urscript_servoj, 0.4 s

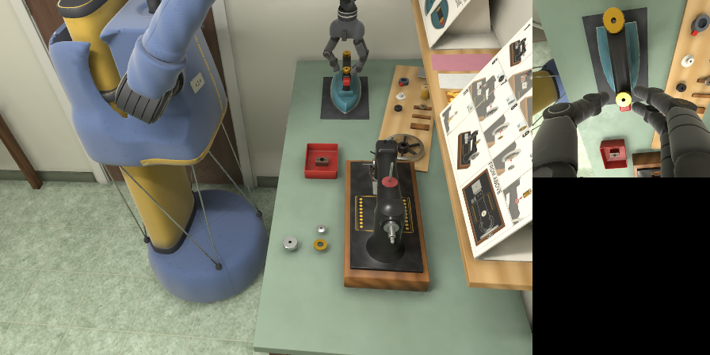R joints 147 -6 -131 110 -27 40 -147, 599 182 937, 0 0 -100, 100 -10 0, 38, tips 0 -31 177, 15 29 178, -15 30 178. Torso joints 480. Base. Camera 703 -1212 1801, -21 68 -70, 97 21 -9
servoj([2.5702, -0.1112, -2.2849, 1.9125, -0.4754, 0.7038, -2.5596])
rq_move(192)
set_thumb([0.000, -0.031, 0.177])
set_index([0.015, 0.029, 0.178])
set_middle([-0.015, 0.030, 0.178])
set_torso([0.480])
set_base([0.000, 0.000, 0.0000])

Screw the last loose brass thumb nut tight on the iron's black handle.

servoj([2.5689, -0.1095, -2.2842, 1.9128, -0.4761, 0.7029, -2.5567])
rq_move(196)
set_thumb([0.000, -0.028, 0.177])
set_index([0.015, 0.027, 0.178])
set_middle([-0.015, 0.027, 0.178])
set_base([0.000, 0.000, 0.0001])
